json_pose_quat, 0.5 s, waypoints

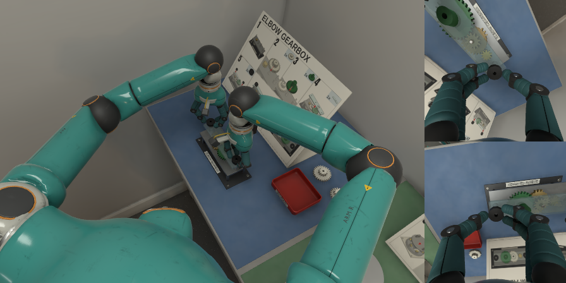R 463 -31 107, 0 2 -100, 69 72 1, 23, tips 0 -21 145, 12 19 145, -12 20 146. L 565 90 108, -1 0 -100, -16 99 0, 23, tips 0 21 145, 12 -20 147, -12 -19 146. Base. Camera -32 -160 895, 54 22 -81, 37 -93 -1
{"right": {"position": [0.463, -0.031, 0.107], "rotation": [0.005, -0.373, -0.928, -0.008], "gripper": 0.023, "thumb": [0.000, -0.021, 0.145], "index": [0.012, 0.019, 0.145], "middle": [-0.012, 0.020, 0.146]}, "left": {"position": [0.565, 0.090, 0.108], "rotation": [0.003, 0.078, -0.997, 0.000], "gripper": 0.023, "thumb": [0.000, 0.021, 0.145], "index": [0.012, -0.020, 0.147], "middle": [-0.012, -0.019, 0.146]}, "base": [0.000, 0.000, 0.000]}

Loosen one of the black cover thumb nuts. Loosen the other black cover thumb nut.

{"right": {"position": [0.462, -0.030, 0.109], "rotation": [0.007, -0.708, -0.706, -0.004], "gripper": 0.034, "thumb": [0.000, -0.026, 0.145], "index": [0.012, 0.025, 0.146], "middle": [-0.012, 0.026, 0.146]}, "left": {"position": [0.566, 0.090, 0.109], "rotation": [0.002, -0.320, -0.948, -0.001], "gripper": 0.035, "thumb": [0.000, 0.027, 0.145], "index": [0.012, -0.026, 0.147], "middle": [-0.012, -0.026, 0.146]}}
